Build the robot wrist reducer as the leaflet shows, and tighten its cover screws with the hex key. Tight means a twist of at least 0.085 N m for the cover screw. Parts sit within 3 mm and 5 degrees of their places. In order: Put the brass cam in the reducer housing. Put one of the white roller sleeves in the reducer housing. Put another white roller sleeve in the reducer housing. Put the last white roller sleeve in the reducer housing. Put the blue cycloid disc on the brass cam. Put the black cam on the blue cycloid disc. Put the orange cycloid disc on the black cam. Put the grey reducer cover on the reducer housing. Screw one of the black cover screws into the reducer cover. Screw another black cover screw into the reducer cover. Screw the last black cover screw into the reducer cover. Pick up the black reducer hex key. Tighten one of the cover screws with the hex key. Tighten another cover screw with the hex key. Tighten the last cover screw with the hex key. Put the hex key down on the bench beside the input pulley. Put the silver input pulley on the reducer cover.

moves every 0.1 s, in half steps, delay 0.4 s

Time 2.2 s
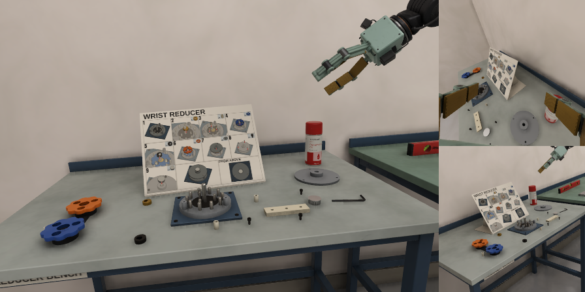C513 R582509475423558527551530581176e650359390

hold
B505500500
B517500500
B532500500
B544500499
B549500499
B547500499
B539499500
B525499500
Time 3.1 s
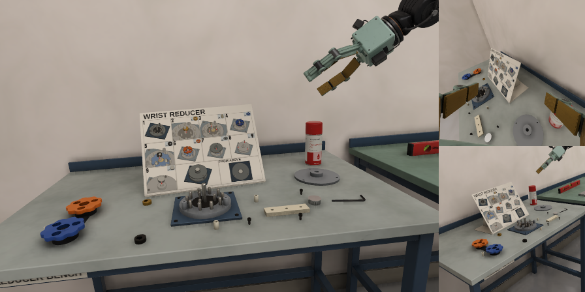C513 R573509474423558527551530581176e643359389

B510501500
hold
hold
hold
hold
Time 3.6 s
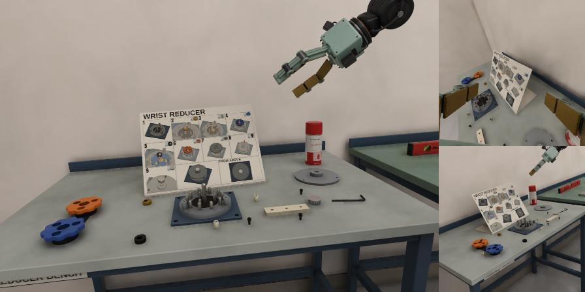C513 R553509472424558528552530580176e621359387

hold
hold
hold
hold
R488504497500496500460
R472508492500490498460
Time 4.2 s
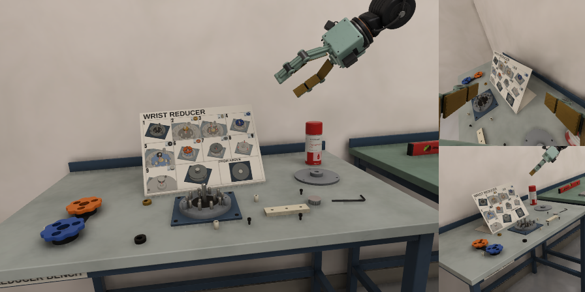C513 R554509472423558527551530581176e621359387

R451514489498480494460
R431518484501468490500
R411524479501458484460
R399528474503454482460
R393530474505452482460
R391532474507452482460
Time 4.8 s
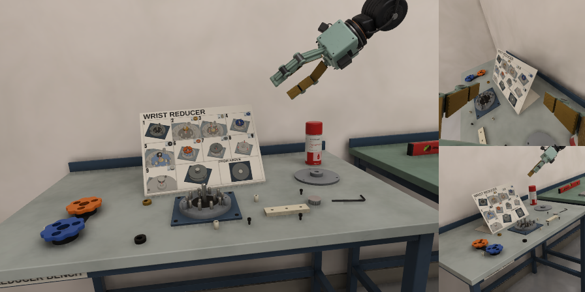C513 R548510470423560521545529584166e618360389

R391534474507454480460
R391536472509456483460
R391538474513458483461
R391540476513460483500
R391542474515460483500
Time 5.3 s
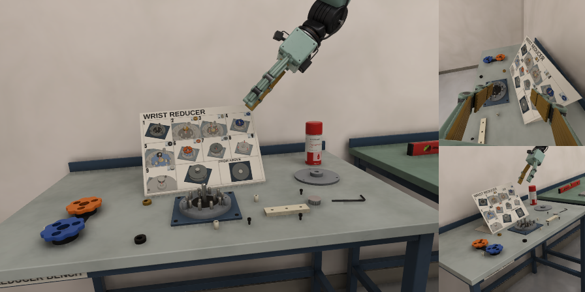C513 R521518464431572492510521597103e601367398

R393546476517462483500
R393548474519464483500
R395550476519464483500
R397556476521466483500
R397560476523466483500
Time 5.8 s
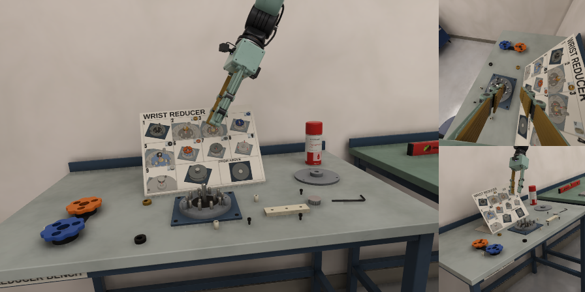C513 R492529457454585475472512595050e574376403

R399562474525466483500
R403566478525468483500
R415566479525470485500
R425562482525472485500
R439552484523478489500
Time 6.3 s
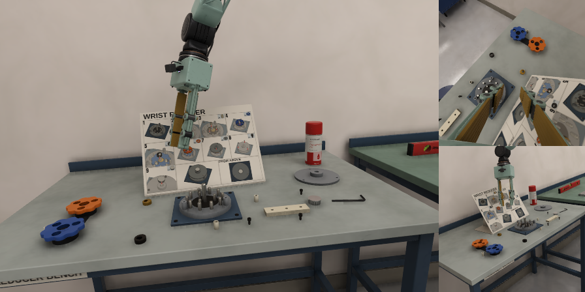C513 R463543450479595478442506581050e545390401

R453540489518486495500
R468526492510492499500
R480516495506496502500
R492506500
hold
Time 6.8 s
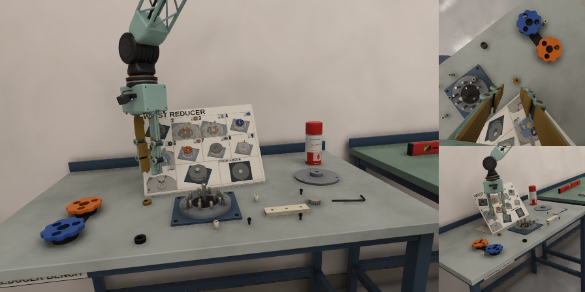C513 R441560445499600495422503562050e520406393

hold
hold
R500500500500500500500
hold
hold
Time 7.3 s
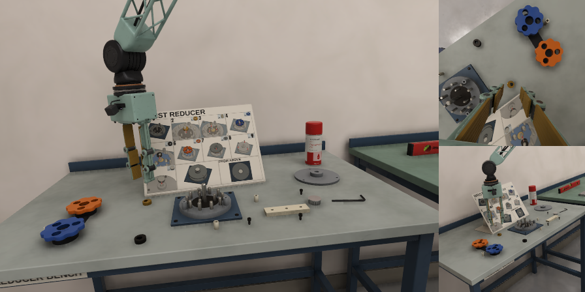C513 R436564443500600500419500559050e515409391

hold
hold
R500512498500502500490
R498526494
R497550490500504500500
R497566488500506500500
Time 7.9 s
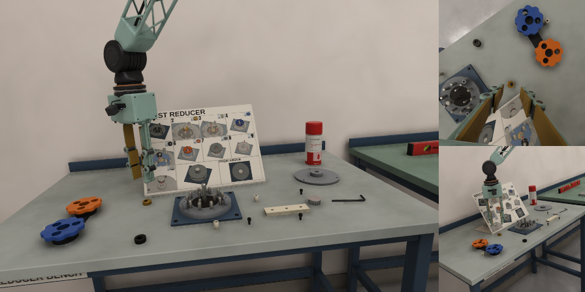C513 R436564443500600500419500559050e515409391

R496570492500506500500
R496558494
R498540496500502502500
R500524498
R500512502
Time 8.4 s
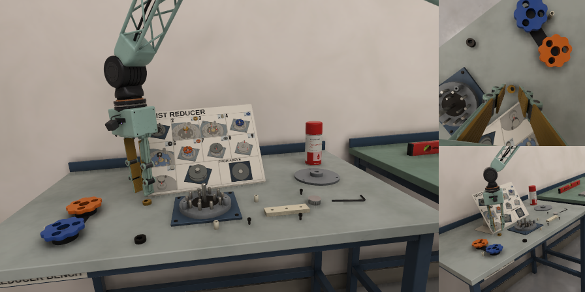C513 R435576441500600500422500562040e512414392

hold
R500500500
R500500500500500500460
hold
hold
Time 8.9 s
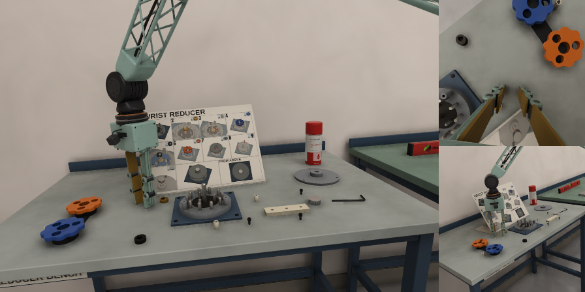C513 R435584441500600500422500563040e508420394

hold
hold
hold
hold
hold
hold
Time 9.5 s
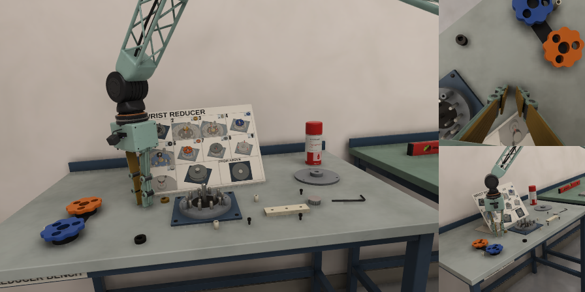C513 R435584441500600500422500563017e508420394

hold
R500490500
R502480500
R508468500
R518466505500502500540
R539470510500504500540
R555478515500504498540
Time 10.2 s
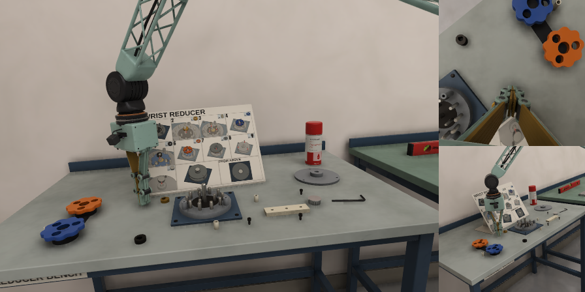C513 R435583441500600500422500563000e509419394

R557490517500504498540
R547494513498504500539
R534498508498502498500
R520500507
R508502502
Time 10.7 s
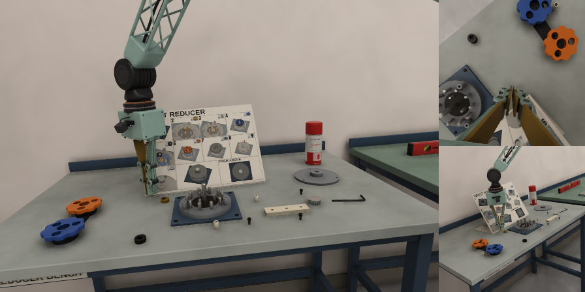C513 R443575443500600500424499565011e515411393

hold
hold
hold
hold
hold
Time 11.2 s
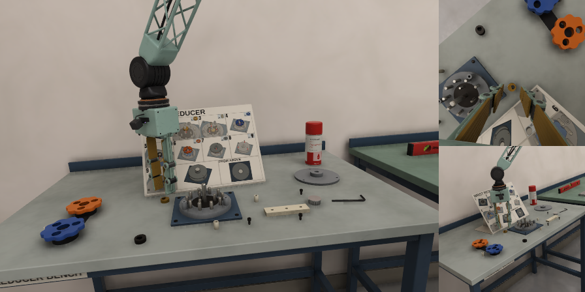C513 R451575445500600500425500566050e520408395

hold
R496506496500506500490
R490516491500512500500
R488530491500516500500
R490540493500516500500
R496536496
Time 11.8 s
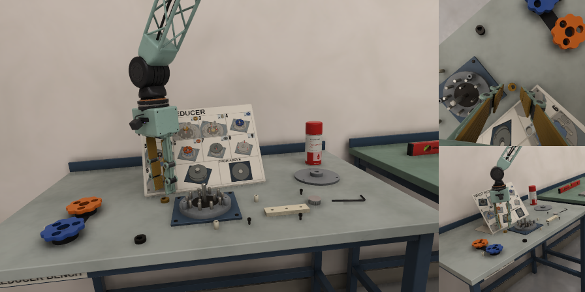C513 R451575445500600500425500566050e519408395

R498524498
hold
R500504500
hold
R500500500500500500460
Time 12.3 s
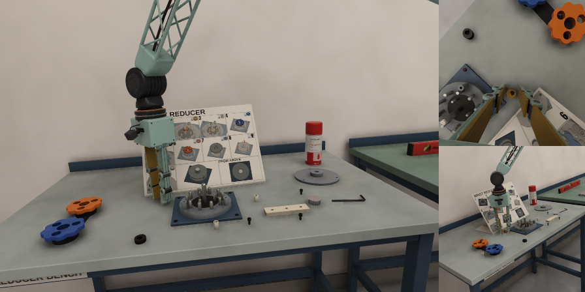C513 R449583443501600500433501574040e515413396

hold
hold
hold
hold
hold
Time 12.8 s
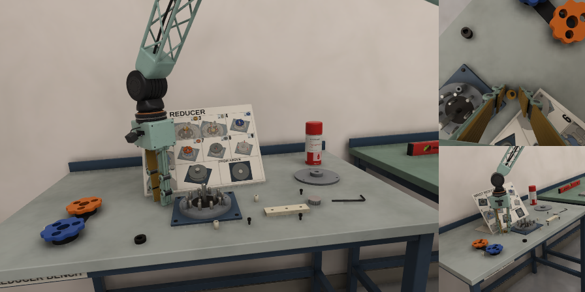C513 R449584443500600500433500574040e515414396

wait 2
R502490500
R504474498500498500500
R518452493500492500500
R535436484500484500500
R558430471500478500500
R576434464500474498500
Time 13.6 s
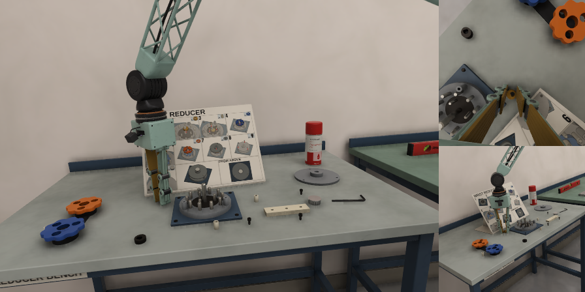C513 R449583443500600500433500574026e515413396

R589444459498474496500
R589454457496476496500
R580468461496478496500
R572480466496480494500
R554494475496482494500
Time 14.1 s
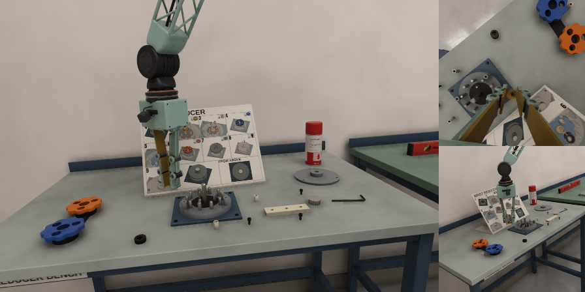C513 R461567438498600502422498562026e527396389

R537506482496486496500
R519514491498492496500
R504516498
R498512500
hold
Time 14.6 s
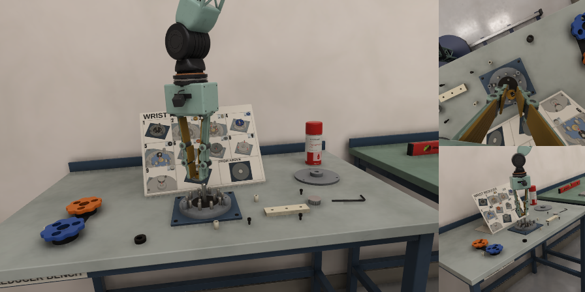C513 R481559428498600501411498545026e541383383

hold
hold
hold
hold
hold
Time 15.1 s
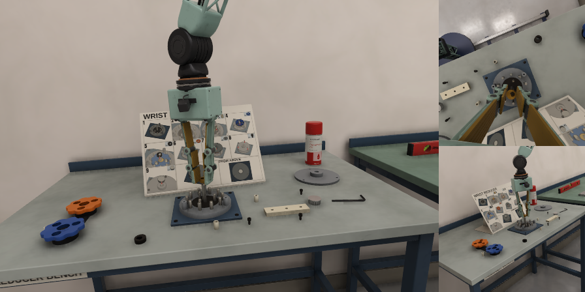C513 R483562427500600500409500542026e539384384

R502502500
R502504500
R500506500
R500506500
R500506500
R500506500
R500508500
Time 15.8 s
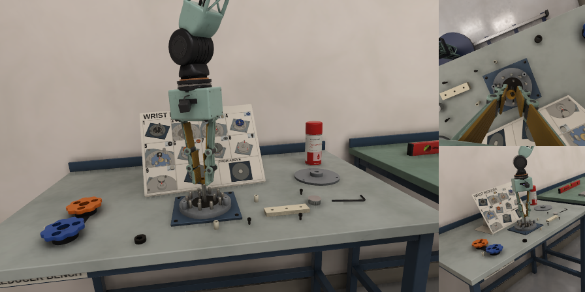C513 R483563427500600500409500542026e540384384

R500510500
R500510500
R500510500
R500510500
R500512500
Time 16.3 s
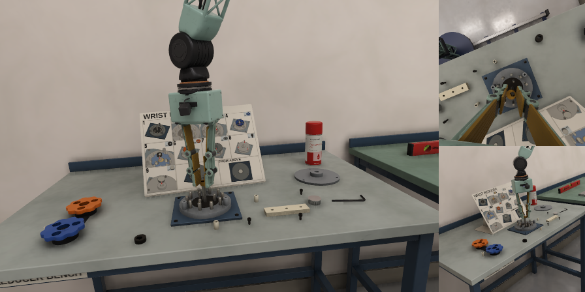C513 R483565427500600500409500542026e539385385

R500512500
R500512500
R500510500
R500510500
R500510500
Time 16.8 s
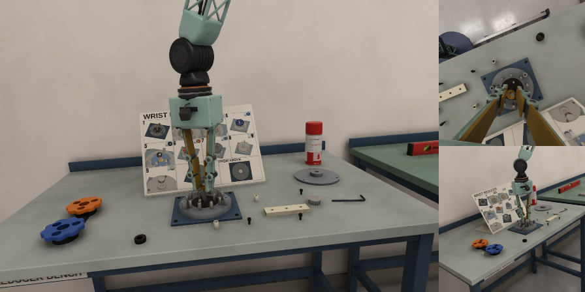C513 R483568427500600500409500542026e537387386

R500512500
R500512500
R500510500
R500510500
R500510500
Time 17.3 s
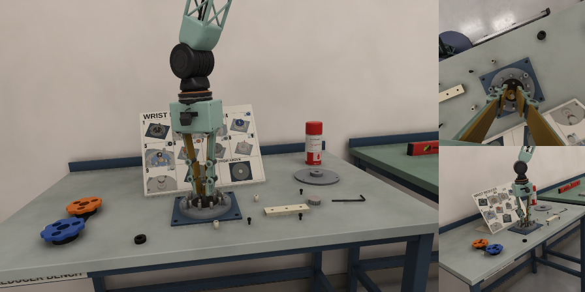C513 R483571427500600500409500542026e536388387

R500510500
R500510500
R500512500
R500512500
R500512500
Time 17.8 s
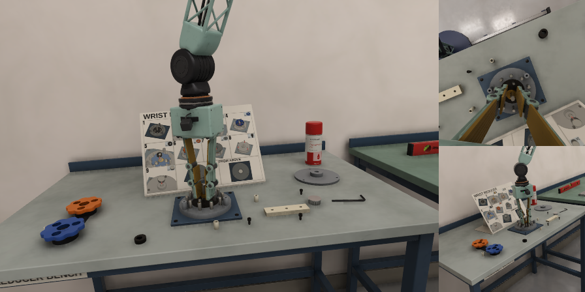C513 R483574427500600500409500542026e534390388

R500510500
R500508500500500500510
R500502500500500500507
hold
R500500500
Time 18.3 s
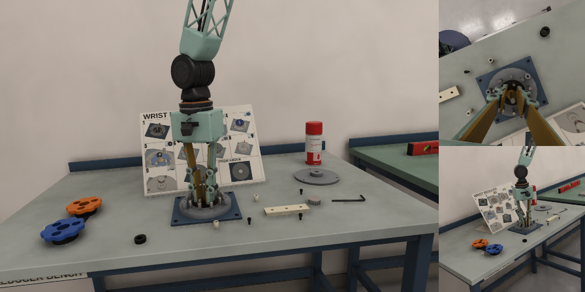C513 R483577427500600500409500542026e532392389

hold
hold
hold
hold
hold
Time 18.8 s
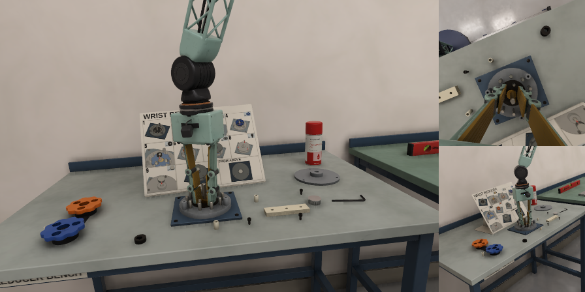C513 R483578427500600500409500542034e532393390

R500488500
R500474500
R500450500
R500436500
R496432500500496500500
R490442497500490500500
R468456494498478498500
R444468491498466498500
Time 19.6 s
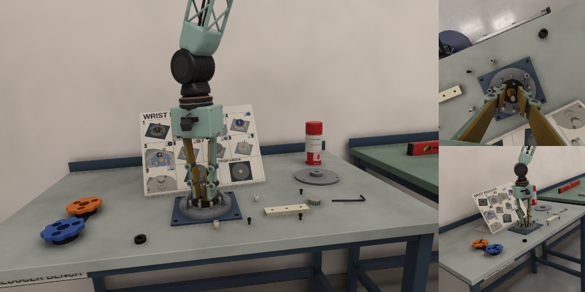C513 R483572427500600500409500542034e535389388

R417480487500460498500
R401488482500456500500
R389496481500454500500
R387502483500456502500
R385506479500456502500
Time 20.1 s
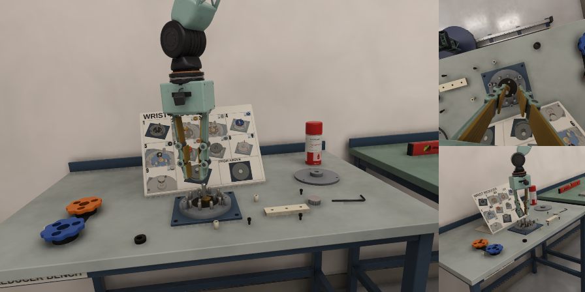C513 R477558426500600500404500527034e539383381

R387510481500458504500
R385514481500458504500
R387516481500458504500
R387518481500460504500
R387520481500460506500
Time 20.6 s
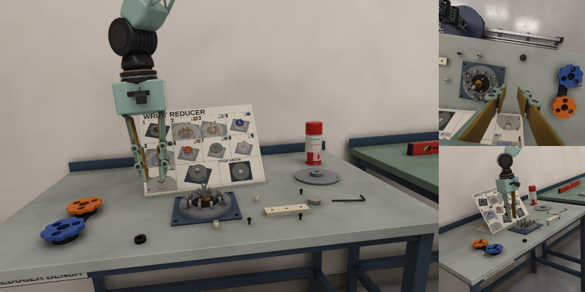C513 R448556421502600500401502486034e523393377

R387524481500458506500
R389528481500456506500
R389532481502456506500
R393534482502456506500
R405534484500456506500
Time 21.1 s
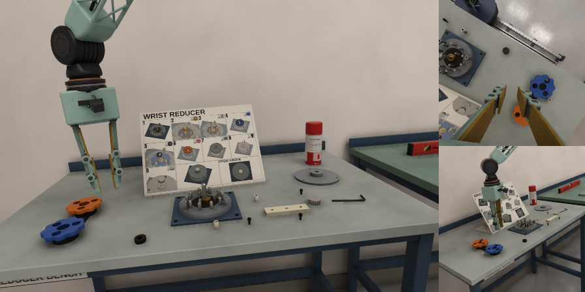C513 R417559416502600500414502449034e505410374

R419534487500460506500
R434530490502470506500
R448524493502478506500
R464518496500486504500
R476512497500494504500
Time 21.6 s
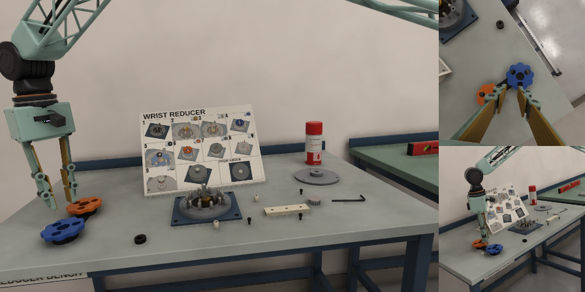C513 R389567411502600500442501418034e488435372

R488506497
hold
hold
hold
hold
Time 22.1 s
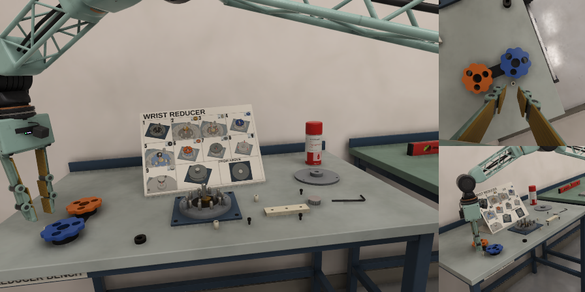C513 R376572409501600500458500409034e481450371

hold
hold
R506506498500500500491
R512516495
R512530493
